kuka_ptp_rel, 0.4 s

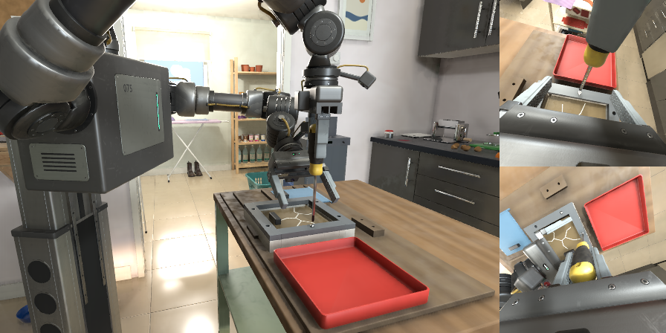R joints 131 6 -124 92 -60 40 -18, 536 -93 1115, 0 0 -100, 21 -98 0, 33. L joints 86 21 -91 111 -38 -22 102, 528 -77 1006, 33 -72 -61, -91 -41 0, 110. Torso joints 730. Base. Camera 474 -670 1216, -12 97 -23, 99 12 0

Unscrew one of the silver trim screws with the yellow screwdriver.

R: PTP_REL {A1 -0.55, A2 0.15, A3 0.16, A4 0.58, A5 0.21, A6 -0.84, A7 0.50}
R: GRIP(0.3)
L: PTP_REL {A1 -0.01, A2 -0.02, A3 0.00, A4 -0.05, A5 0.00, A6 0.02, A7 -0.01}
